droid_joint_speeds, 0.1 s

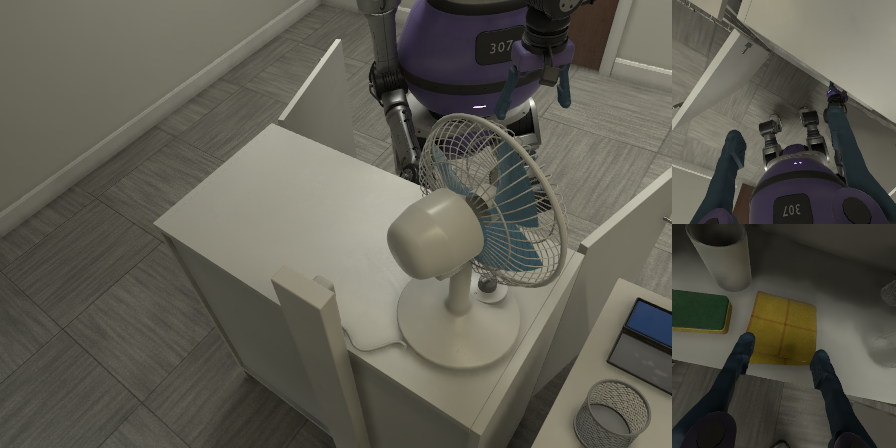R joints -12 -4 -1 89 -41 -53 -118, 411 -328 545, 47 -47 -75, -71 -71 0, 70. L joints 105 -1 -91 69 -76 94 -109, 492 -62 1017, 0 0 -100, 0 -100 0, 100. Torso joints 177. Camera 1214 -428 1617, -66 -1 -75, 12 98 -13

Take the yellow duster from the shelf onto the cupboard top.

[0.25, 0.23, 0.14, -0.31, 0.78, -0.13, -0.40, 0.49, 0.00, 0.02, 0.00, 0.03, 0.00, 0.00, 0.01, 0.00, 0.000]
